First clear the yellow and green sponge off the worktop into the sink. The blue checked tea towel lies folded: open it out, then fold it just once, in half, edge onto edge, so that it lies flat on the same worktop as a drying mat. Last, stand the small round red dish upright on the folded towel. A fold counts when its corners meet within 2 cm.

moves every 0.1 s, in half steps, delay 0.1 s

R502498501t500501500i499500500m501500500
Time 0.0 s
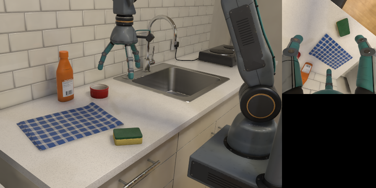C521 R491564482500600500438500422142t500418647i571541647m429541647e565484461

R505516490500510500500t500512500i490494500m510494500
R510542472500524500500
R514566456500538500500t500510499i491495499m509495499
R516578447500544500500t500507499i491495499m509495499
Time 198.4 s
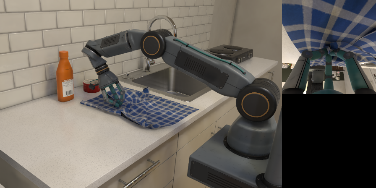C521 R486617528547587482571475566000t500490645i505505643m495502642e522544499

Ri490492493
R502490499t500509495
R508474498
R511458497
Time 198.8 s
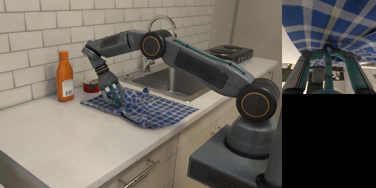C521 R485617528547587482571475566000t500490645i505505644m495502642e522544499

R513448496
R511456497
R508472498
hold
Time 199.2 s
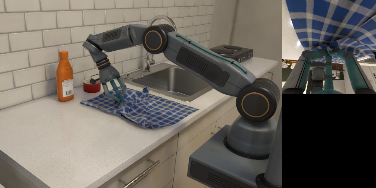C521 R487610528547587483571475566000t500490645i505505644m495502642e524538498

hold
hold
R504496501501500502500
R515482502504496513500
R525468501510490526500
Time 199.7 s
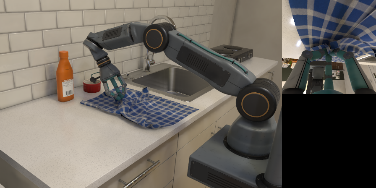C521 R487609527547587483571475566000t500490645i505505644m495502642e524537498

R535454498513486538500
R537452497513486542500
R539454499511484543500
R542456502511482543500
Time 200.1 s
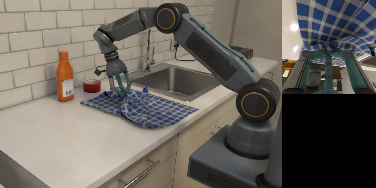C521 R492603528528596492570485570000t500490645i505505644m495502642e538512492

R546458501510480541500
R549460504508480541500
R552462505506478540500
R554464507503476539500
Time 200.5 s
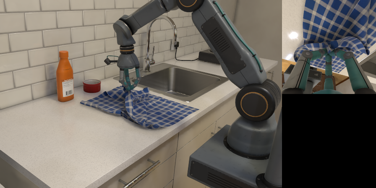C521 R499596528505600499563497577000t500490645i505505644m495502642e554496486

R558466506503474539500
R561470507503474537500
R563470508501472537500
R564474510498472536500
